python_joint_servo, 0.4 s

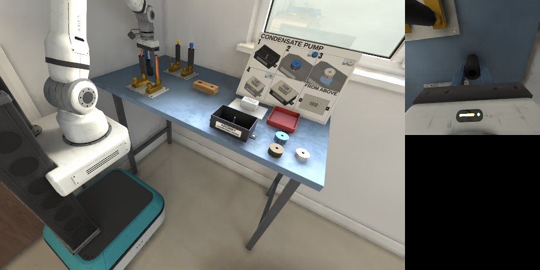R joints -15 17 110 0 53 15, 515 123 861, 0 0 -100, 0 100 0, 32. Torso joints 335. Camera -177 -624 1222, 67 36 -64, 54 -84 9
arm.servo_j([-0.263, 0.299, 1.917, 0.003, 0.929, 0.265])
arm.gripper.move(0.032)
torso.move(0.335)

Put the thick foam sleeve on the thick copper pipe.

arm.servo_j([-0.259, 0.259, 1.873, 0.003, 1.013, 0.260])
arm.gripper.move(0.030)
